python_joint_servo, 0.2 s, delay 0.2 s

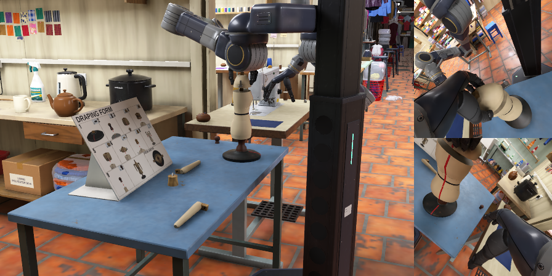R joints 106 48 -69 124 78 -93 -24, 330 -331 221, 0 0 -100, 86 50 0, 96, tips 15 -12 123, 21 106 124, 4 106 125, -13 106 122, -28 105 102. L joints 1 110 -102 71 -29 80 96, 356 -101 317, -1 0 -100, 83 56 -1, 59, tips 14 -11 124, 21 -85 126, 4 -85 125, -13 -81 122, -28 -82 109. Torso joints 548. Base. Camera -770 1260 520, 68 -70 -24, -72 -69 -1
right.servo_j([1.855, 0.843, -1.210, 2.157, 1.359, -1.621, -0.427])
right.gripper.move(0.096)
right.move_thumb(0.015, -0.012, 0.123)
right.move_index(0.021, 0.106, 0.124)
right.move_middle(0.004, 0.106, 0.125)
right.move_ring(-0.013, 0.106, 0.122)
right.move_little(-0.028, 0.105, 0.102)
left.servo_j([0.015, 1.922, -1.787, 1.245, -0.514, 1.390, 1.676])
left.gripper.move(0.059)
left.move_thumb(0.014, -0.011, 0.124)
left.move_index(0.021, -0.085, 0.126)
left.move_middle(0.004, -0.085, 0.125)
left.move_ring(-0.013, -0.081, 0.122)
left.move_little(-0.028, -0.082, 0.109)
torso.move(0.548)
base.move(0.000, 0.000, 0.000)

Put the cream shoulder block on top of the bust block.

right.move_thumb(0.015, -0.012, 0.124)
right.move_index(0.021, 0.106, 0.125)
right.move_ring(-0.013, 0.107, 0.122)
left.servo_j([0.024, 1.909, -1.788, 1.243, -0.515, 1.399, 1.657])
left.gripper.move(0.045)
left.move_thumb(0.014, -0.031, 0.121)
left.move_index(0.021, -0.073, 0.124)
left.move_middle(0.004, -0.078, 0.124)
left.move_ring(-0.013, -0.077, 0.122)
left.move_little(-0.028, -0.083, 0.109)
